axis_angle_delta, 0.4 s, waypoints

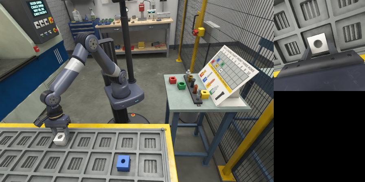R 376 -442 80, 27 -15 -95, -50 -87 -1, 50. Base. Camera 945 -230 678, -73 31 -61, 44 89 -8

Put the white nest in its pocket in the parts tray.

position: -0.1 0.1 -0.7; rotation: -0.95 -0.32 0.04 0.2; gripper: 6.3
base: 0.0 0.0 0.0
